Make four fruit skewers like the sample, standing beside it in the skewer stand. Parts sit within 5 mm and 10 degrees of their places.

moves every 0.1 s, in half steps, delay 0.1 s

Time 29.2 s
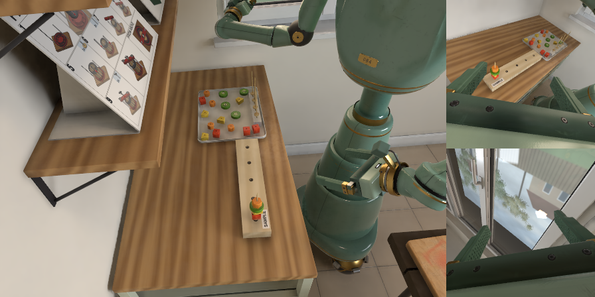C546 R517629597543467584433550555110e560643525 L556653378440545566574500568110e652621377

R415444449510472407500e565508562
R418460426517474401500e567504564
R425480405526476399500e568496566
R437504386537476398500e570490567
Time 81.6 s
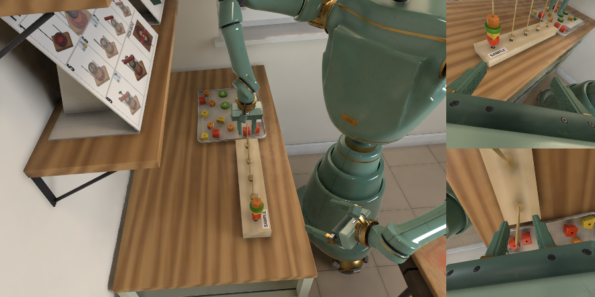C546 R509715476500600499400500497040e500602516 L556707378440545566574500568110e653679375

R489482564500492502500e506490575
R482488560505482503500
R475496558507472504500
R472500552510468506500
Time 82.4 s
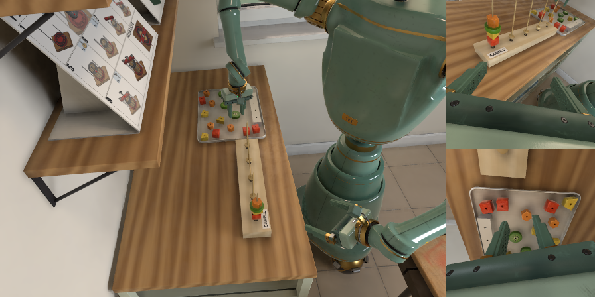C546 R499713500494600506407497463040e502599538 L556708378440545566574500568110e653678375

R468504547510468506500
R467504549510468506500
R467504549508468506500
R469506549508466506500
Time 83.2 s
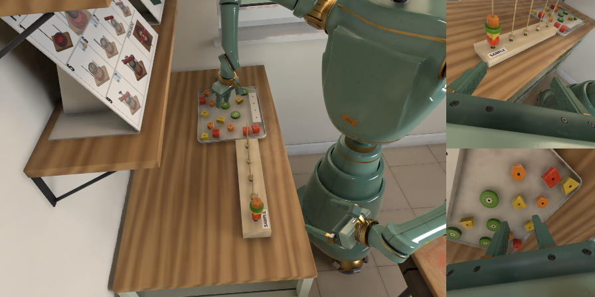C546 R484715521481598512437497422040e506601552 L556708378440545566574500568110e653679374

R467506549508468506500
R468510547508468506500
R468512545506468507500
R469514543502466508500
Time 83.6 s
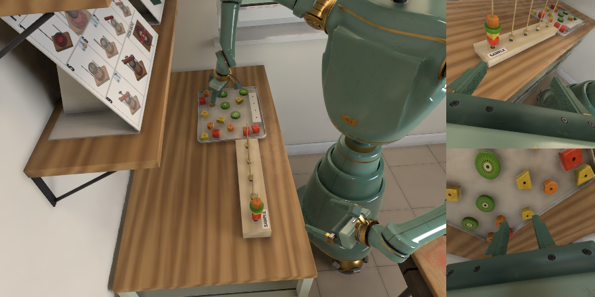C546 R477717531474596512458500409040e509603558 L556708378440545566574500568110e654679374

R469514541500466510500
R473514540500468510500
R475516539500468510500
R472516538500466510500
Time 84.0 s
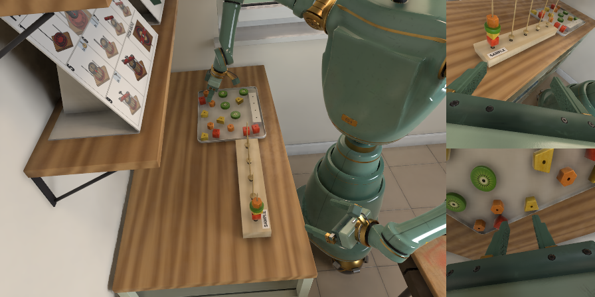C546 R470720540466594504482498402040e512605565 L556708378440545566574500568110e654679374

R472516538500466510500
R473516540500466510500
R472516538500468510500
R474516537502468510500
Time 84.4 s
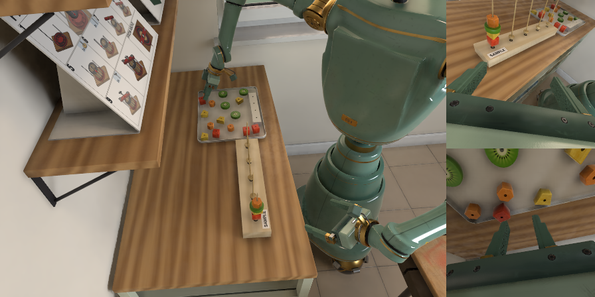C546 R464724548459591495508498400040e515609570 L556708378440545566574500568110e654679374

R474516535502470508500
R475514533500472508500
R483510525499478506500
hold
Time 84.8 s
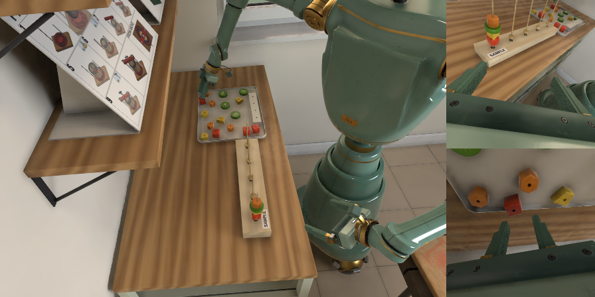C546 R459728556456589486530500405040e517615574 L556708378440545566574500568110e654679374

R499500502
hold
hold
hold
hold
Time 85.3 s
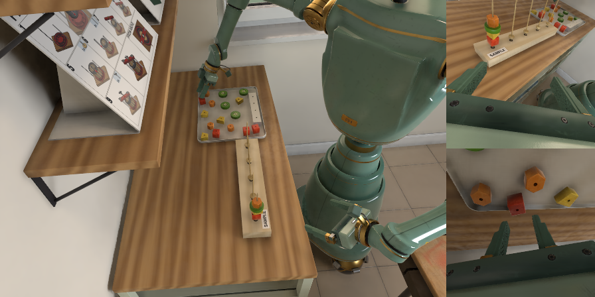C546 R458728556456589485532500405040e518617575 L556708378440545566574500568110e654679374

R501500498
hold
hold
hold
R502510501500500500503
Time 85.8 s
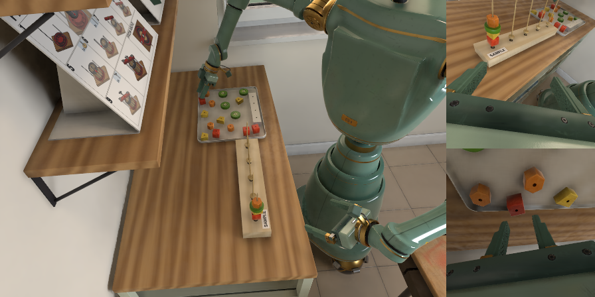C546 R458728556456589485532500405040e518617575 L556708378440545566574500568110e654679374

R503520503
R503528505502500500497
R503530503
R502532501500500500496
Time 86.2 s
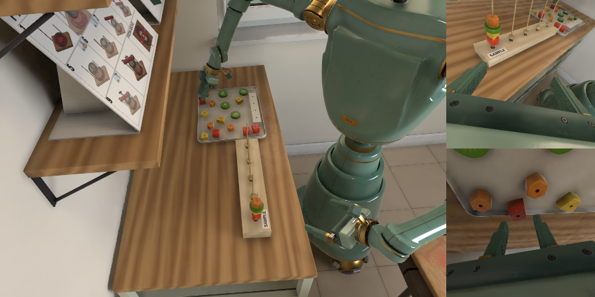C546 R459732557456589486532500405042e518620575 L556708378440545566574500568110e654679374

R500526502
R501514504
R500504502
hold
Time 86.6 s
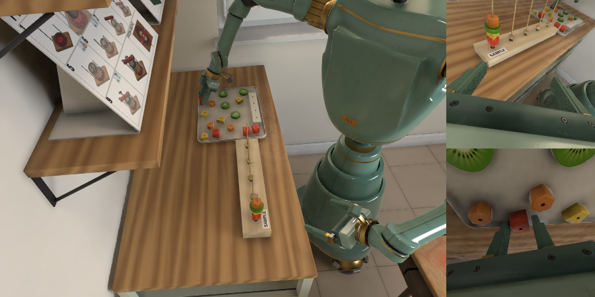C546 R459737557456589486532500405038e518626575 L556708378440545566574500568110e654679374

R500500500500500500497
hold
R500498500500500500497
hold
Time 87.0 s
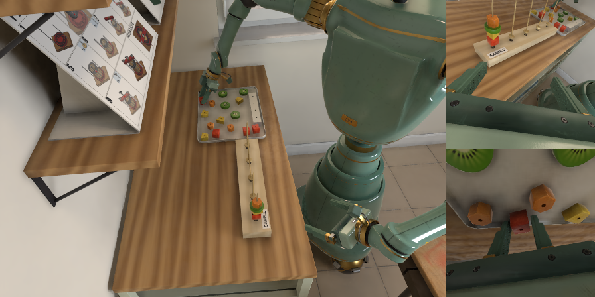C546 R459737557456589486532500405035e518626575 L556708378440545566574500568110e654679374

R502498500500500500497
hold
R500500500500500500497
hold
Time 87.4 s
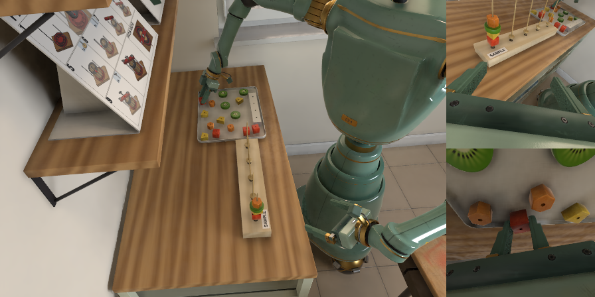C546 R459737557456589486532500405029e518626575 L556708378440545566574500568110e654679374

R500500500500500500497
hold
R500500502500500500497
R500500502500500500497
R500500500500500500497
R500500500500500500497
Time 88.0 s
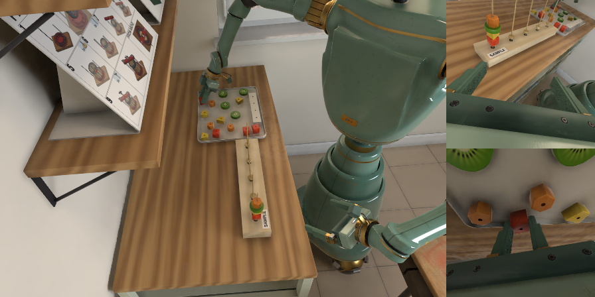C546 R459737557456589486532500405027e518626575 L556708378440545566574500568110e654679374

R500500500500500500497
R502500500500500500497
R502500500500500500497
R500500502500500500497
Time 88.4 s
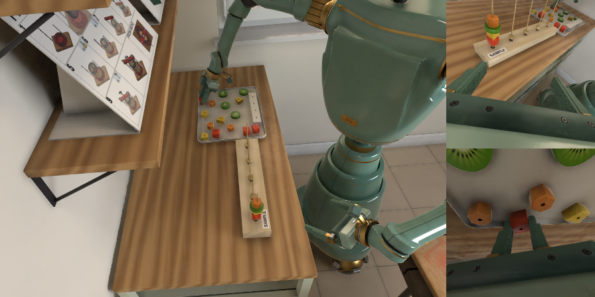C546 R459737557456589486532501405027e518626575 L556708378440545566574500568110e654679374

R500500502500500500497
R500498500
R500488500
R500476498500500500497
R500468498500500500497
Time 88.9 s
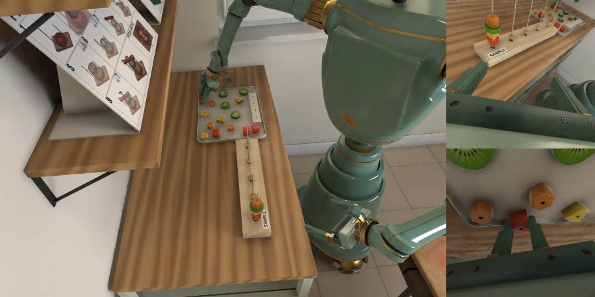C546 R459736557456589486532500405027e518625575 L556708378440545566574500568110e654679374

R502458500500500500497
R503448497500500500497
R510440483500502500497
R518438463500504500497
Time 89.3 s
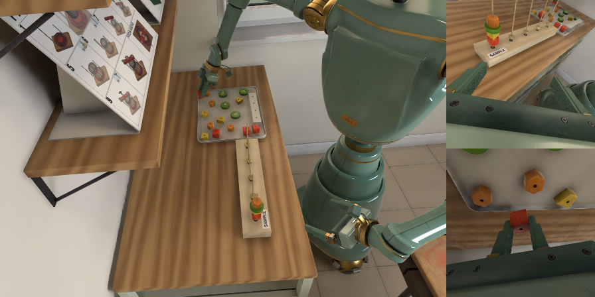C546 R459726556456589486532501405027e518616575 L556708378440545566574500568110e654679374

R523444445500506500500
R528454431500508500500
R531458424500508500500
R530458422500508500500
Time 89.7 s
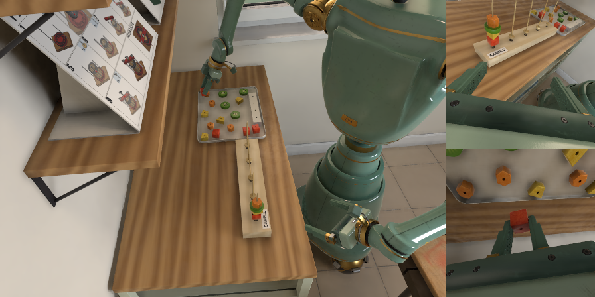C546 R465715544455588488526501404027e519604573 L556708378440545566574500568110e653679374

R530456422500508498500e493470481
R530456422500506498500
R531458424500506500500
R534462422500508500500
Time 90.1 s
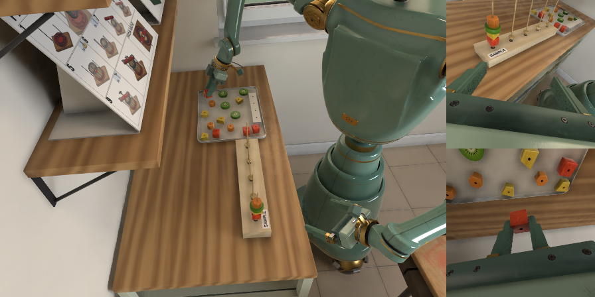C546 R471705527455589491521501402027e517598568 L556708378440545566574500568110e653678375

R536464421500508500500
R538470419500506500500
R538474421498506500500
R538478421
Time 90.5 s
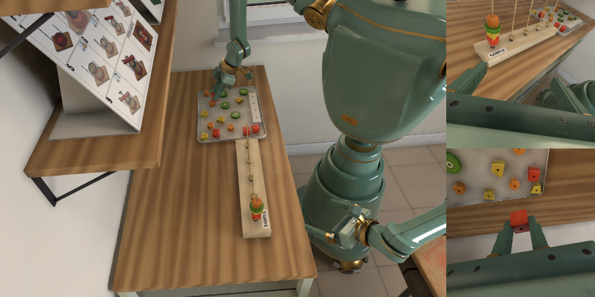C546 R479698510454589494515502401027e514596562 L556708378440545566574500568110e653679375

R536480419498504499500
R537482415500506498500
R540482414500506500500
R543482415500504500500e483478397
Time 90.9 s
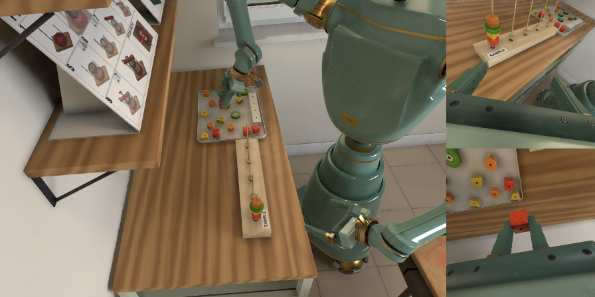C546 R487694492454589496511501401027e507593546 L556708378440545566574500568110e653679375

R541480418498504499500e487498421
R538480419498504499500e485516438
R533486418498504500500e487520431
R529494419500504500500e491522424
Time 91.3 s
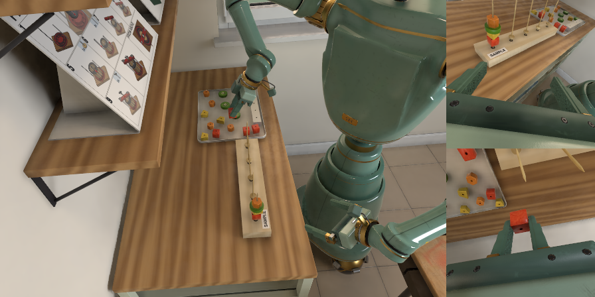C546 R496690474454589497507501400027e503592527 L556707378440545566574500568110e653678375

R523500420500504500500e494524427
R519504427498504500500e493532440
R513504443498504500500e489546464
R508502457e487552483
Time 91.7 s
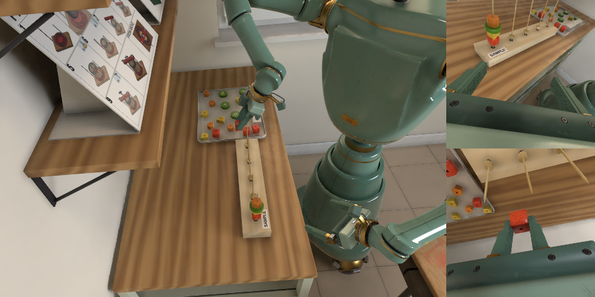C546 R501690457453589499504501400027e502598511 L556708378440545566574500568110e653679374

R504502474
hold
hold
hold
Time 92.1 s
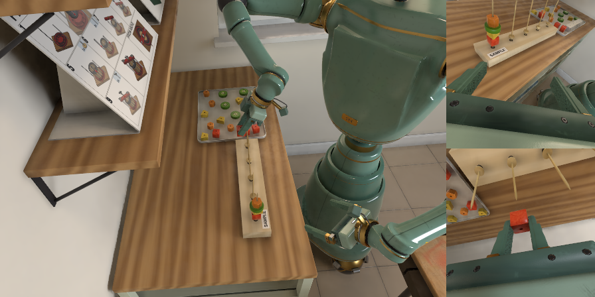C546 R502691452454589499503501400027e501604508 L556708378440545566574500568110e653678375

hold
hold
hold
R495496505e497506511
R484492512500502500500
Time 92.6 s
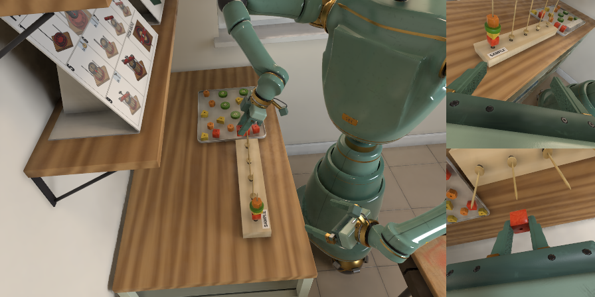C546 R502691453453589499504501400027e500604508 L556708378440545566574500568110e653678375

R470486522
R457478533500504500500
R446472546500506500497
R437466561500506500497
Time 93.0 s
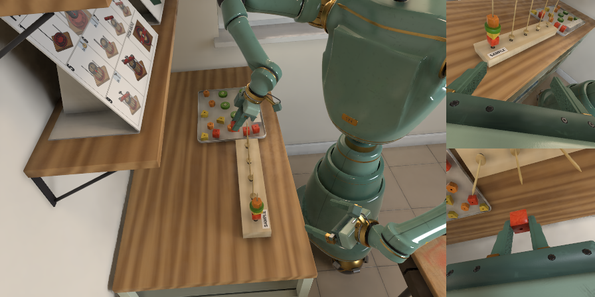C546 R496688457454589500502501400027e500603516 L556708378440545566574500568110e653678375

R432460575500508500497
R427456590500510500497
R428456602500510502500
R436458615502510501497
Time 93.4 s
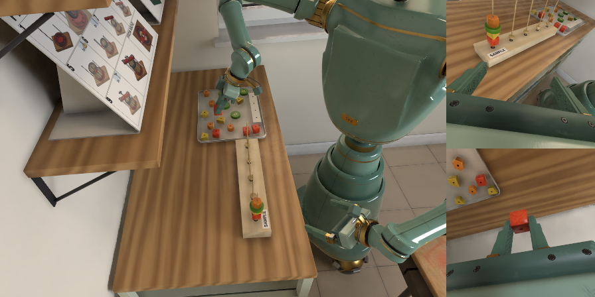C546 R481680472454589502496500400027e502601537 L556708378440545566574500568110e653678375

R448466622502510501497e545524617
R461478625500510502500
R479492616500510500500e554564602
R494508600
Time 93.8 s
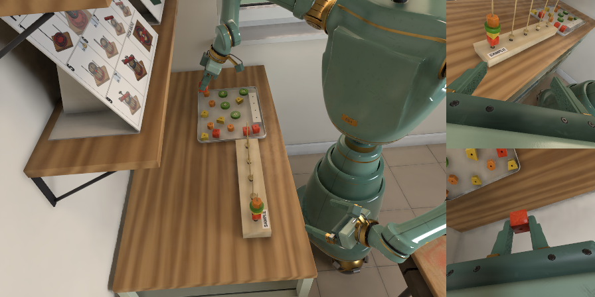C546 R469673498454589505490500401027e511608564 L556708378440545566574500568110e654679374

R505520579
R514532556502498501500e546600546 Le500504500
R521538534502494501500e542606529
R527546516502492501500e538604513
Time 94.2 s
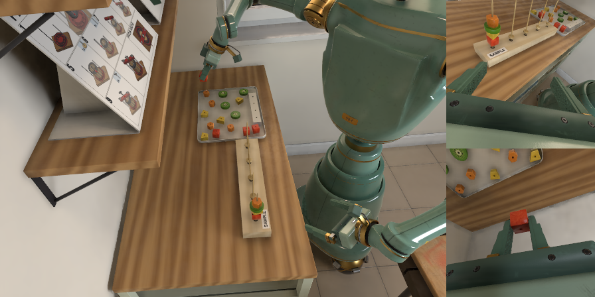C546 R470677516454589506488500401027e523627579 L556708378440545566574500568110e653678375

R533556500502488500500e537596501
R534556477500486500500e528588489
R529548466500488500500e519580479
R522532464500490500500e512568472
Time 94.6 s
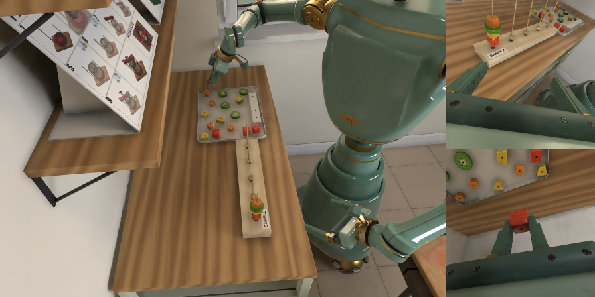C546 R476688515454589502496501400027e530648580 L556707378440545566574500568110e653678375

R517520467498492500500e508554475
R513514476498494500500e505538480
R509508485500496500500
hold
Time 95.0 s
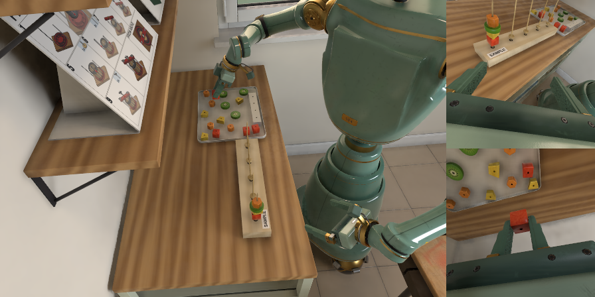C546 R480694509454589499502500400027e532660575 L556708378440545566574500568110e653679375

hold
hold
R500500500 L500498500
Re505504497 L500490500e500490500
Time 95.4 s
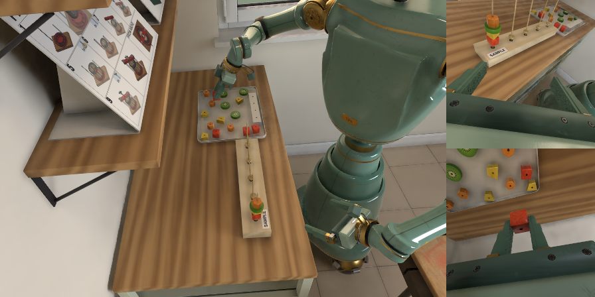C546 R480694508454589499503501400027e532660574 L556708378440545566574500568110e653679375

R500500500e511500495 L500482500e500480500
Re514494497 L502474500e499472502
R502502501e516490496 L502470501e499468504
Re517488496 L500464500e499464504
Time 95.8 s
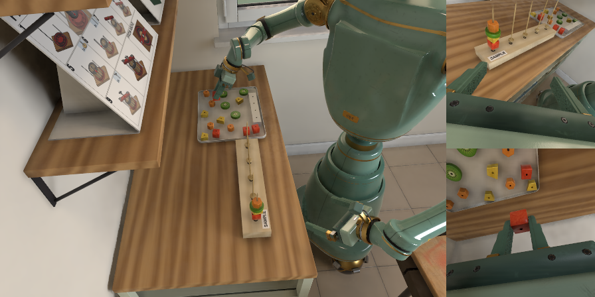C546 R480694508454589499503501400027e533660573 L556703378440545566574500568110e653675375

Re519486495 L500462500e497462505
Re517482496 L500462500e497460505
Re516480496 L500464500e497462505
R500498500e514482497 L500468502e499466504
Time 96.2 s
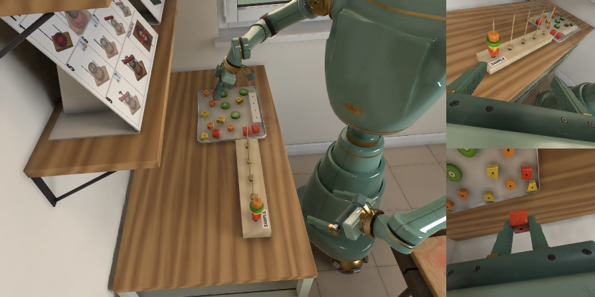C546 R480694508454589499503501400027e537657572 L556695378440545566574500568110e653667376

Re512484497 L500474500e499472504
L500482500
R502498500e504492501 L500490500e499490502
hold
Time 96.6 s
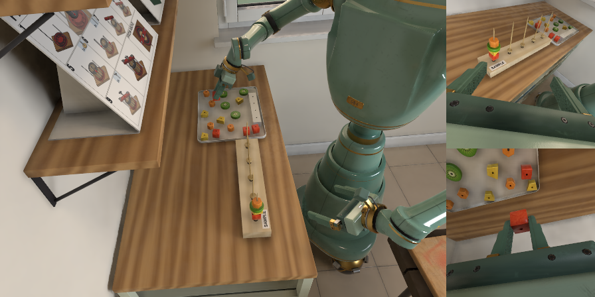C546 R480694508454589499503501400027e539653572 L556690378440545566574500568110e652661376

hold
R500498502
hold
R500498500
R504498493
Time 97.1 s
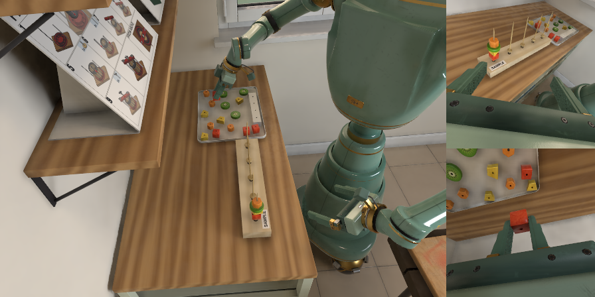C546 R480694508454589499503501400027e540653572 L556690378440545566574500568110e652660377

R512496481
R518494465
R527494450e496530460
R533494440
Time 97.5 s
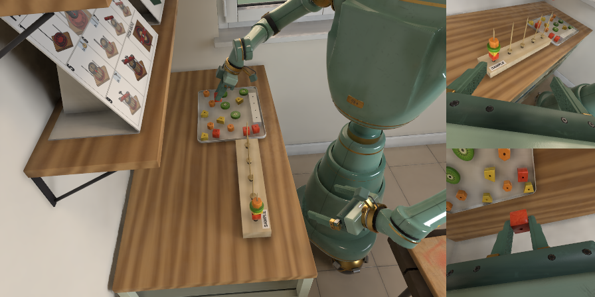C546 R482694504454589499503501400027e539655569 L556690378440545566574500568110e652660377

R539490431
R541488426e499544428
R543486423
R542488422
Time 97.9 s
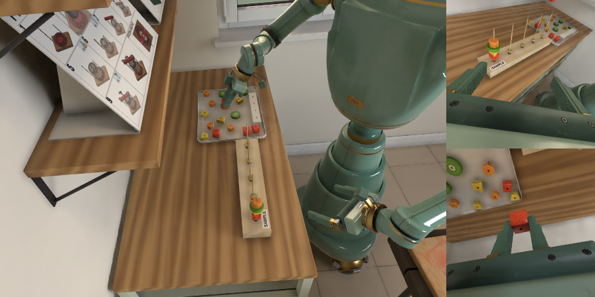C546 R490692489454589499503501400027e538663556 L556690378440545566574500568110e652660377

R540490420e513538410
R533494418
R524496414
R518498415498498500500
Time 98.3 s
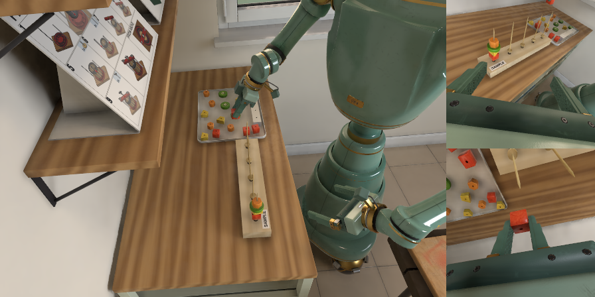C546 R499690472454589499503501400027e540671536 L556690378440545566574500568110e652660377

R512502425
R509504438
R507502453
R504500468
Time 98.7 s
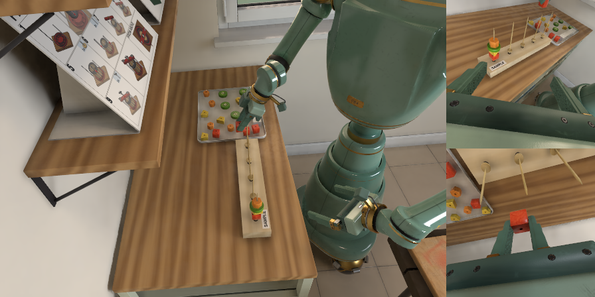C546 R501690455454589499504501400027e541673520 L556690378440545566574500568110e652660377

hold
R501500498500500500500
hold
hold
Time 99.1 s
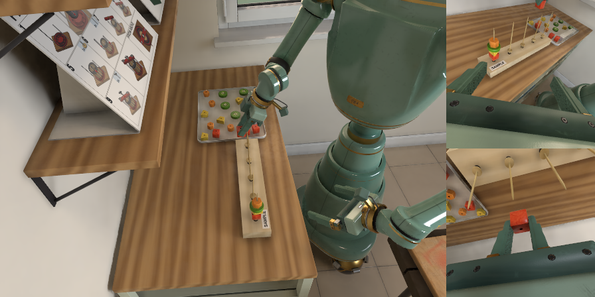C546 R502690451454589498504500400027e540672517 L556690378440545566574500568110e652660377

R502498501
R507500502
R511500503
R513500503
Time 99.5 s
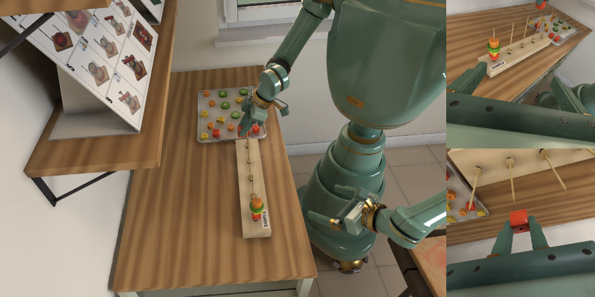C546 R503691451454589498504500400027e541672517 L556690378440545566574500568110e652660377

R511500501
R511500501
R511502503
R511504503
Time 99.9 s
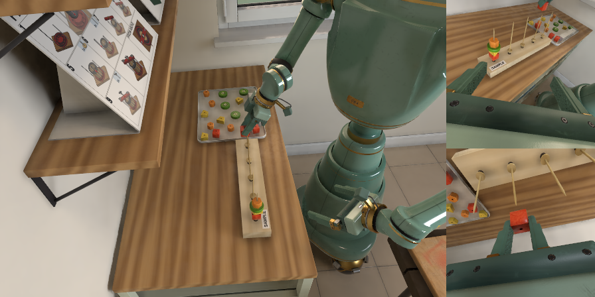C546 R505691452454589498504500400027e543673517 L556690378440545566574500568110e652660377

R511504503
R509504502
R509504502
R504506501
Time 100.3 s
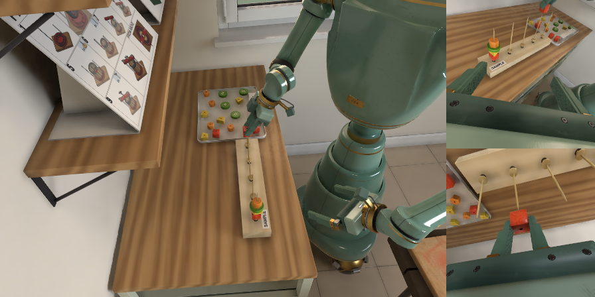C546 R507692452454589499504500400027e544674517 L556690378440545566574500568110e652660377

R502508500
R500508500
R500506502
R500506502
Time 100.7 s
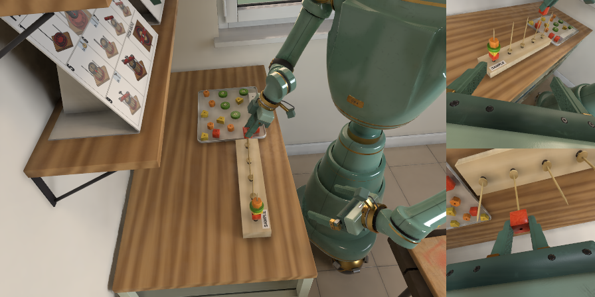C546 R508694452454589499504500400027e544674518 L556690378440545566574500568110e652660377

R502508501
R500508502
R500510502
R500510500
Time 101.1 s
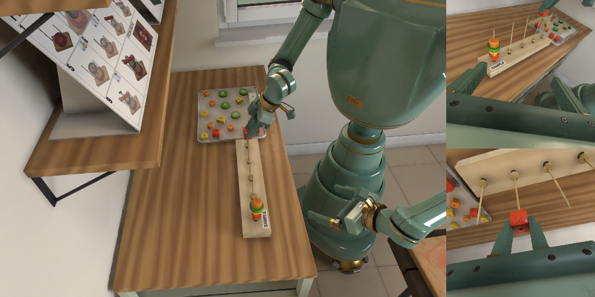C546 R508695452454589499504500400027e543674520 L556690378440545566574500568110e652660377

R500510500
R500510500
R502510501
R502510501
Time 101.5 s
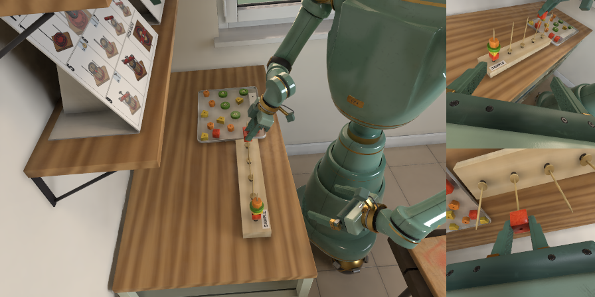C546 R508698452454589499504500400027e542674521 L556690378440545566574500568110e652660377

R502510501
R500510502
R500510500
R502510500
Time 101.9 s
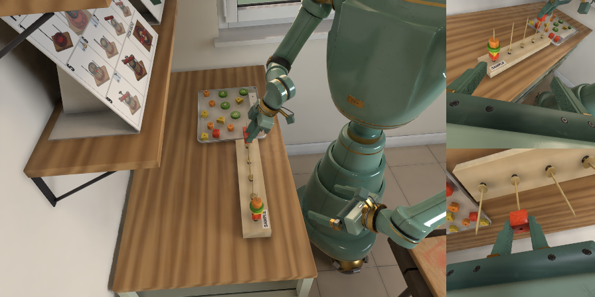C546 R508700453454589499504500400027e542673522 L556690378440545566574500568110e652660377

R502510500
R502510501
R502510501
R502510501
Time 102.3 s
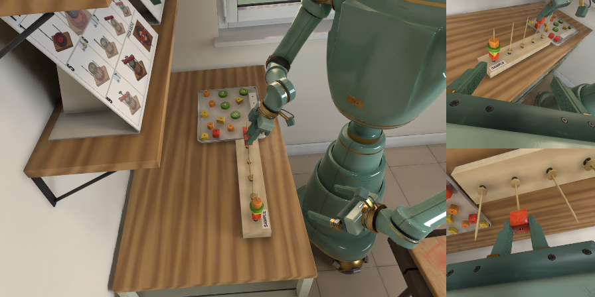C546 R508703453454589499504500400027e542673523 L556690378440545566574500568110e652660377

R500510502
R500510502
R500510500
R500510500
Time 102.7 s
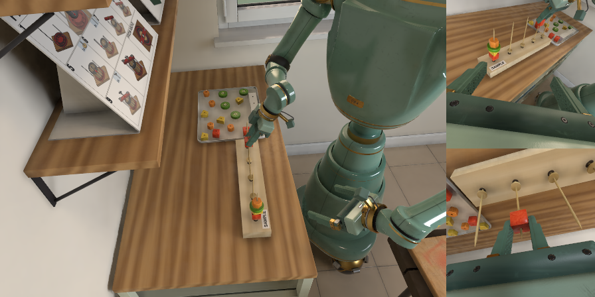C546 R509705453454589499504500400027e541673524 L556690378440545566574500568110e652660377

R500512500
R502512501
R502510501
R500510502
